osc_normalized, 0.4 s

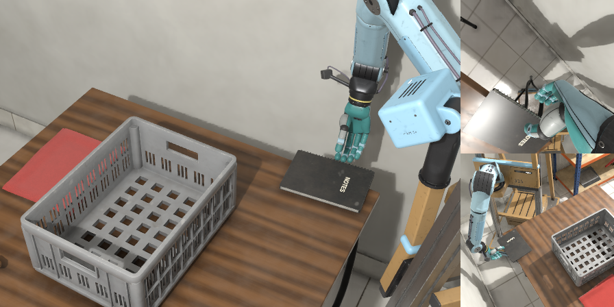R 641 95 758, -65 54 -53, 41 -34 -85, 57, tips 15 11 124, 21 82 125, 4 82 126, -12 83 121, -27 85 109. Camera -519 763 1935, 70 -22 -67, -29 -96 2

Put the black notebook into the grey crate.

[-0.149, 0.119, -0.069, 0.249, 0.287, 0.002, 0.02, -0.003, 0.029, 0.000, 0.000, -0.020, -0.003, 0.000, -0.025, 0.000, 0.000, -0.024, 0.000, -0.003, -0.027, 0.000]
